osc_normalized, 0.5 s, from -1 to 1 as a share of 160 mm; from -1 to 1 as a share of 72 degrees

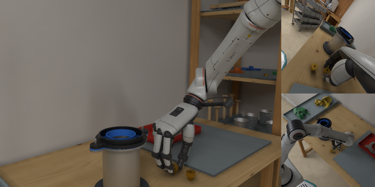R 579 -38 25, 0 4 -100, 17 99 4, 19, tips 21 46 177, 34 86 179, 9 87 178, -14 57 92, -30 56 83. Base. Camera 27 574 404, 74 -64 -18, -65 -76 0

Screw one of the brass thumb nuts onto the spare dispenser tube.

[-0.001, -0.006, 0.085, 0.000, 0.000, 0.000, 0.94, -0.001, -0.010, -0.001, 0.000, 0.000, 0.000, -0.005, -0.006, -0.008, 0.001, 0.005, -0.036, -0.003, 0.012, -0.029, 0.000, 0.000, 0.000]
